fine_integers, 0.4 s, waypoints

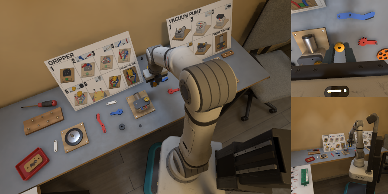R 240 -362 897, 0 0 -100, -86 -51 0, 24. Base. Camera 196 114 1651, 10 -46 -88, -99 -14 -3
23961,-36183,89708,27254,-15606,40,2376,0,0,0

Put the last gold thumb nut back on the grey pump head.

27341,-31000,92434,30950,-5666,88,1470,-126,-2,1
